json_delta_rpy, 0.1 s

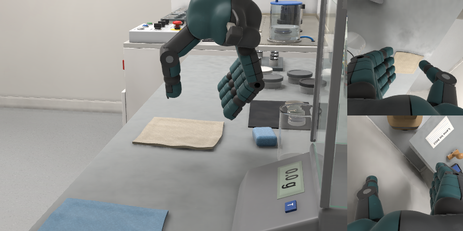R 598 11 1140, 0 0 -100, 0 100 0, 156, tips 0 -96 181, 43 93 184, 14 93 184, -14 93 184, -43 93 184. L 120 668 1026, -30 -5 -95, -47 -86 19, 70, tips 0 54 181, 43 -42 184, 14 -42 184, -14 -42 184, -43 -42 184. Camera 789 169 1251, -80 52 -31, 55 84 -1

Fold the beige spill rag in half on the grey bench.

{"left": {"position": {"x": -14.4, "y": 13.4, "z": -12.7}, "rotation": {"roll": -1.1, "pitch": -2.0, "yaw": -2.8}, "grip": 0.31, "thumb": {"thumb_x": 0.0, "thumb_y": -3.8, "thumb_z": 0.0}, "index": {"index_x": 0.0, "index_y": 3.7, "index_z": 0.0}, "middle": {"middle_x": 0.0, "middle_y": 3.7, "middle_z": 0.0}, "ring": {"ring_x": 0.0, "ring_y": 3.7, "ring_z": 0.0}, "little": {"little_x": 0.0, "little_y": 3.7, "little_z": 0.0}}}
